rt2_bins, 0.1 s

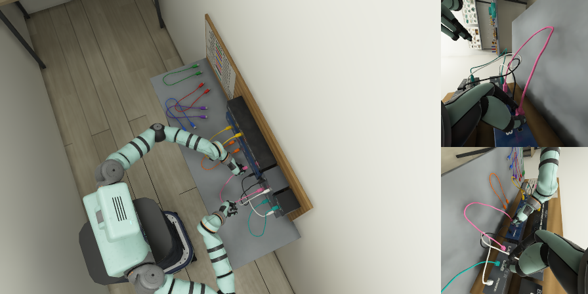R 491 -114 1059, 61 -34 -71, 49 87 0, 0, tips 13 32 104, 13 47 106, 6 36 62. L 631 68 970, 69 -6 -72, 6 100 -2, 4, tips 13 -27 104, 13 -49 106, 6 -38 52. Base. Camera 292 -306 2576, 17 31 -94, 90 -43 2

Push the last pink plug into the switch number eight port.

0 128 128 128 128 128 128 255 128 128 128 128 128 128 128 128 128 130 128 128 128 131 128 255 128 128 128 128 128 128 128 128 128 128 128 128
